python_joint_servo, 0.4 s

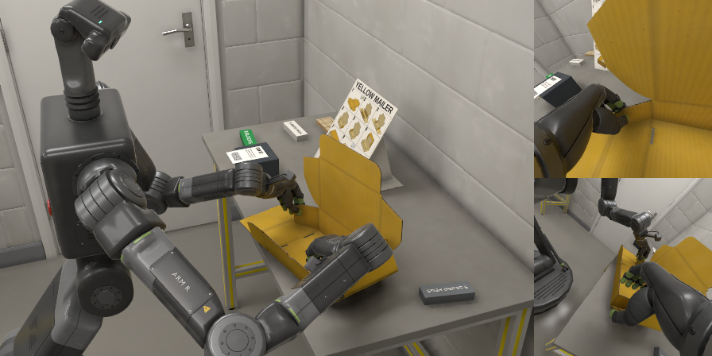R joints 40 50 -32 92 106 -88 -69, 415 -231 938, -3 20 -98, -11 97 21, 58, tips 15 10 124, 21 83 125, 4 83 126, -12 85 122, -27 86 109. L joints 19 13 -36 107 -22 -90 90, 497 142 848, 38 -15 -91, -61 -78 -12, 0, tips 15 -46 122, 21 -56 124, 4 -60 123, -13 -55 122, -28 -57 110. Torso joints 327. Base. Camera 20 -1186 1802, 24 82 -51, 95 -30 -3
right.servo_j([0.696, 0.868, -0.558, 1.607, 1.847, -1.529, -1.211])
right.gripper.move(0.058)
right.move_thumb(0.015, 0.010, 0.124)
right.move_index(0.021, 0.083, 0.125)
right.move_middle(0.004, 0.083, 0.126)
right.move_ring(-0.012, 0.085, 0.122)
right.move_little(-0.027, 0.086, 0.109)
left.servo_j([0.335, 0.220, -0.624, 1.862, -0.391, -1.578, 1.570])
left.gripper.move(0.000)
left.move_thumb(0.015, -0.046, 0.122)
left.move_index(0.021, -0.056, 0.124)
left.move_middle(0.004, -0.060, 0.123)
left.move_ring(-0.013, -0.055, 0.122)
left.move_little(-0.028, -0.057, 0.110)
torso.move(0.327)
base.move(0.000, 0.000, 0.000)

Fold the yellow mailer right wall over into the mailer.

right.servo_j([0.937, 0.728, -0.620, 1.168, 1.805, -1.754, -1.451])
right.move_thumb(0.015, 0.011, 0.124)
right.move_little(-0.028, 0.086, 0.109)
left.servo_j([0.331, 0.221, -0.624, 1.850, -0.388, -1.574, 1.573])
left.move_thumb(0.022, -0.071, 0.109)
left.move_index(0.020, -0.037, 0.114)
left.move_middle(0.004, -0.050, 0.119)
left.move_ring(-0.012, -0.055, 0.122)
